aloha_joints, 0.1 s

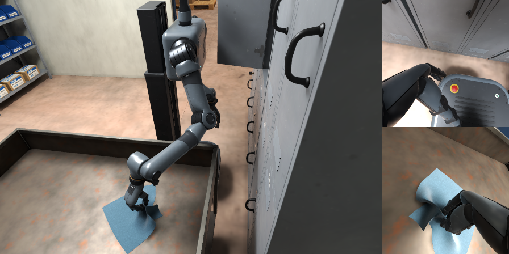R joints 25 23 124 84 -36 -73 9, -29 -665 631, 21 26 -94, -58 -74 -33, 1, tips 17 39 123, 24 57 124, 6 57 123, -14 42 57. L joints -42 16 -21 99 23 -44 45, 154 177 442, -32 -65 -69, -65 -38 65, 96, tips 17 13 122, 29 -106 123, 6 -107 125, -18 -107 121. Torso joints 560. Camera 328 -1198 1501, -18 77 -62, 98 19 -6
[-0.739, 0.278, -0.367, 1.721, 0.405, -0.768, 0.778, 1.00, 0.017, 0.013, 0.122, 0.029, -0.106, 0.123, 0.006, -0.107, 0.125, -0.018, -0.107, 0.121, 0.439, 0.402, 2.158, 1.468, -0.627, -1.275, 0.161, 0.01, 0.017, 0.039, 0.123, 0.024, 0.057, 0.124, 0.006, 0.057, 0.123, -0.014, 0.042, 0.057, 0.560]

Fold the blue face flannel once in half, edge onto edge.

[-0.738, 0.279, -0.367, 1.721, 0.406, -0.768, 0.777, 1.00, 0.017, 0.013, 0.122, 0.029, -0.106, 0.123, 0.006, -0.107, 0.125, -0.018, -0.107, 0.121, 0.508, 0.263, 2.144, 1.592, -0.650, -1.106, 0.200, 0.00, 0.018, 0.045, 0.121, 0.024, 0.054, 0.123, 0.006, 0.055, 0.122, -0.013, 0.042, 0.057, 0.561]
